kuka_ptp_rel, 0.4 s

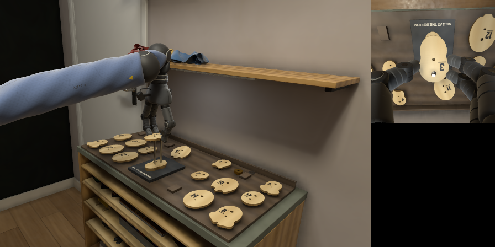R joints 36 4 23 72 -31 -108 -61, 907 -441 147, 2 0 -100, 34 94 1, 46, tips 0 -35 176, 15 34 178, -15 35 178. Torso joints 946. Base. Camera 195 -949 441, 84 47 -28, 50 -86 4

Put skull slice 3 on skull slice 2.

PTP_REL {A1 -1.16, A2 1.04, A3 -1.42, A4 -2.80, A5 0.11, A6 3.91, A7 0.91}
GRIP(31.4)
